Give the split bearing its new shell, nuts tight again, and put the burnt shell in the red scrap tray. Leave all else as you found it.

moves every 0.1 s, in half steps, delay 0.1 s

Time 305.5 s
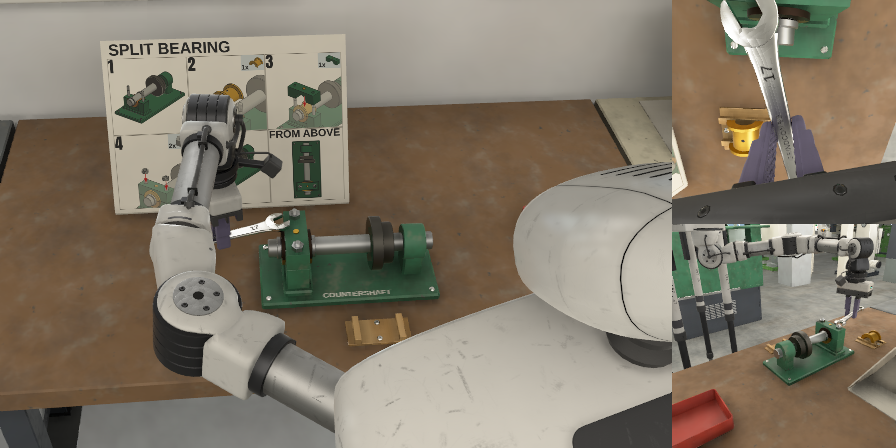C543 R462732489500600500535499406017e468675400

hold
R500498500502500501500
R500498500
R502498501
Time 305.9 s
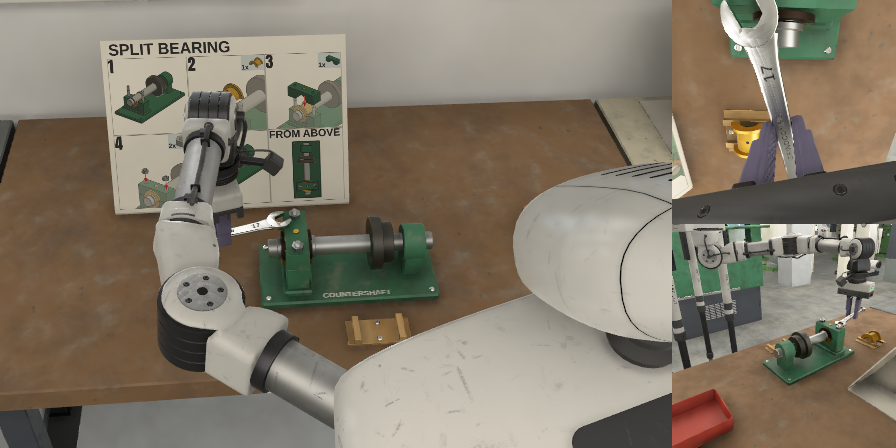C543 R462732489500600500535500406017e468675399

R504498501
R508498502
R510498503
R510500503
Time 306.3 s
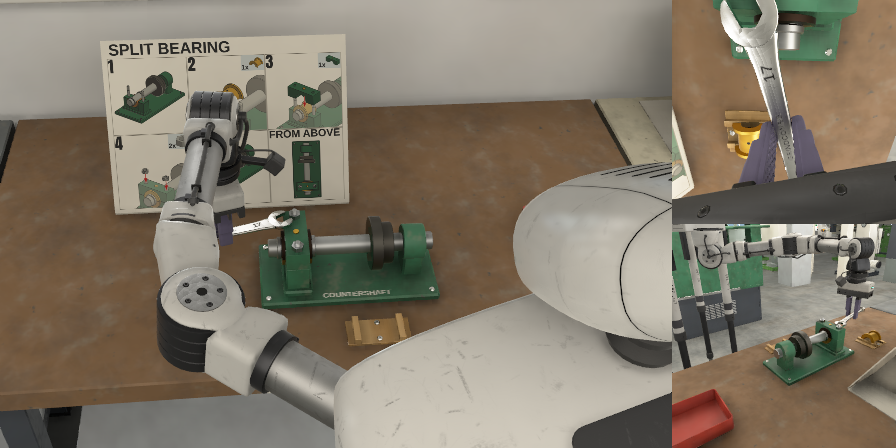C543 R462732490500600500535500406017e468675399

R507500504
R507500504
R511498506
R513498506
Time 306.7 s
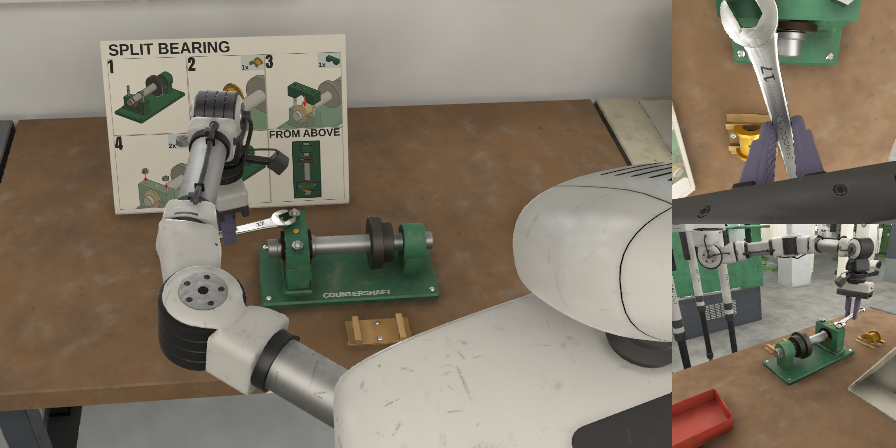C543 R464732491500600500535500406017e468675400

R509500505
R508500507
R508500507
R508498507
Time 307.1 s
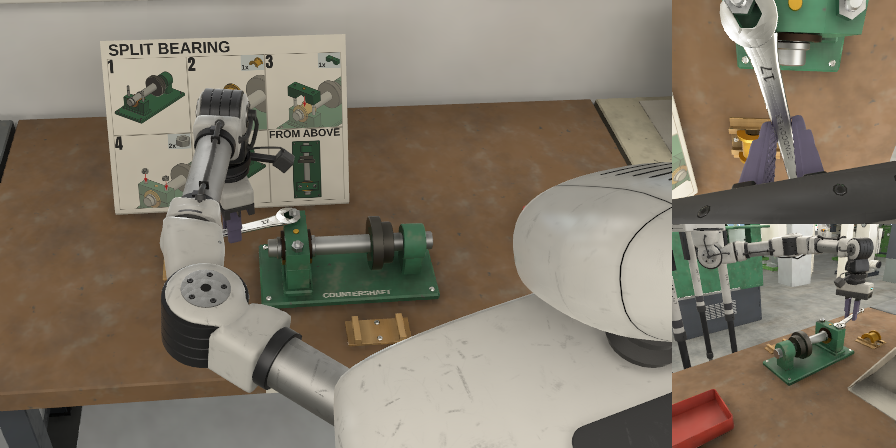C543 R466732492500600500535500406017e469675402

R504498506
R503498505
R501500503
hold
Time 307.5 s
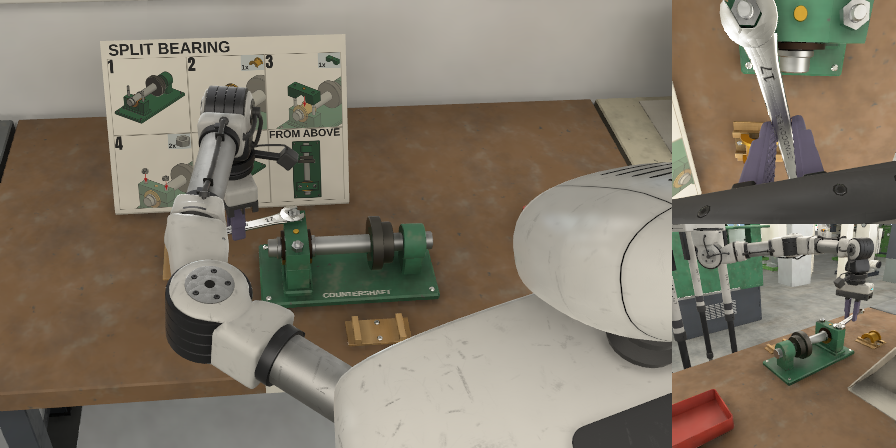C543 R467732493500600500534500406017e469675402

hold
R501498496500494500500
R502498494500490500500
R502498494
hold
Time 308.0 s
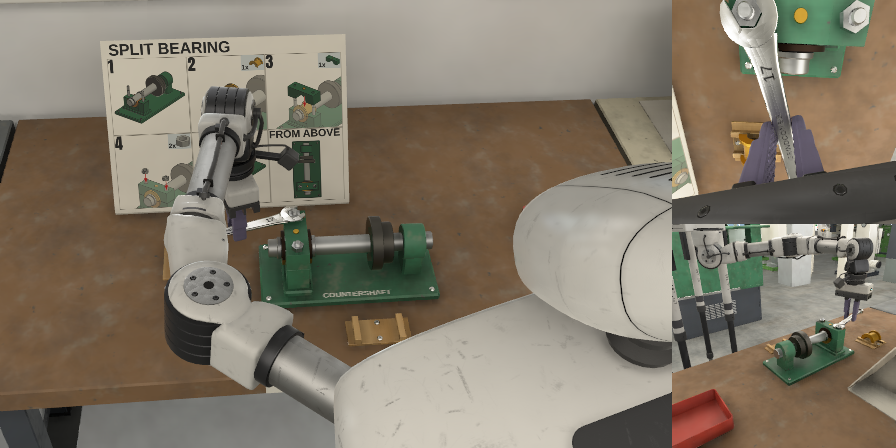C543 R467732492500600500537500407017e469675402

hold
R503498497498492499500
R504498493498488499500e499492496
hold
